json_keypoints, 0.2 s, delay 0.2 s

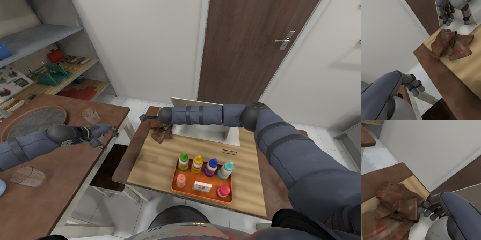R 581 30 118, 0 0 -100, 100 -1 0, 55, tips 15 12 125, 21 82 125, 4 82 125, -12 82 122, -28 85 109. L 480 301 151, 0 0 -100, -92 39 0, 59, tips 15 -10 125, 24 -84 125, 7 -84 126, -10 -40 66, -22 -39 60. Base. Camera 127 -7 703, 63 -6 -77, -9 -100 0
{"right": {"points": [580.4, 29.5, 237.9, 543.6, 30.1, 117.7, 618.2, 29.5, 118.1], "thumb": [15.2, 12.4, 124.6], "index": [21.3, 81.8, 125.4], "middle": [3.8, 82.1, 125.1], "ring": [-12.5, 82.4, 121.5], "little": [-27.7, 84.8, 109.2]}, "left": {"points": [480.7, 300.4, 270.5, 443.9, 316.1, 150.7, 516.7, 285.4, 150.4], "thumb": [14.6, -10.0, 124.5], "index": [23.8, -83.9, 125.3], "middle": [6.8, -84.1, 125.6], "ring": [-10.1, -40.0, 65.9], "little": [-21.7, -39.3, 59.7]}, "base": [0.0, 0.0, 0.000]}

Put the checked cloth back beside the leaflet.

{"right": {"points": [528.5, 35.0, 303.9, 489.6, 33.4, 183.7, 568.7, 35.4, 184.1], "thumb": [15.2, 10.1, 124.6], "index": [21.3, 83.7, 125.4], "middle": [3.7, 84.5, 125.1], "ring": [-12.5, 84.4, 121.5], "little": [-27.7, 87.3, 109.2]}, "left": {"points": [480.5, 300.5, 270.6, 443.7, 316.3, 150.7, 516.8, 285.5, 150.5], "thumb": [14.6, -9.7, 124.5], "index": [23.8, -84.1, 125.3], "middle": [6.8, -84.3, 125.7], "ring": [-10.2, -39.9, 65.6], "little": [-21.5, -39.4, 59.8]}, "base": [0.2, 0.0, 0.000]}
